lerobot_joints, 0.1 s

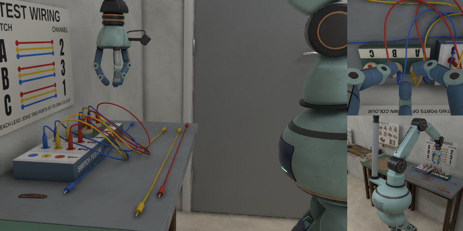R joints 8 27 91 1 53 -67, 522 -75 187, 2 -1 -100, 52 85 0, 24, tips 0 -20 146, 17 10 147, -17 10 147. Torso joints 278. Base. Camera 224 885 308, 13 -97 -22, -99 -14 0
{"j1.pos": 7.9, "j2.pos": 27.0, "j3.pos": 91.2, "j4.pos": 0.9, "j5.pos": 52.7, "j6.pos": -67.0, "grip.pos": 17, "thumb_x.pos": 0.0, "thumb_y.pos": -19.9, "thumb_z.pos": 146.5, "index_x.pos": 17.4, "index_y.pos": 10.0, "index_z.pos": 146.6, "middle_x.pos": -17.5, "middle_y.pos": 10.3, "middle_z.pos": 147.0, "t1.pos": 277.8, "forward.pos": 0.0, "left.pos": 0.0, "turn_left.pos": 0.0}

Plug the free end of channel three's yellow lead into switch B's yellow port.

{"j1.pos": 14.0, "j2.pos": 25.0, "j3.pos": 97.6, "j4.pos": 1.0, "j5.pos": 49.0, "j6.pos": -83.1, "grip.pos": 17, "thumb_x.pos": 0.0, "thumb_y.pos": -20.1, "thumb_z.pos": 146.5, "index_x.pos": 17.7, "index_y.pos": 10.0, "index_z.pos": 146.6, "middle_x.pos": -17.4, "middle_y.pos": 10.2, "middle_z.pos": 147.1, "t1.pos": 277.8, "forward.pos": 0.1, "left.pos": 0.0, "turn_left.pos": 0.0}
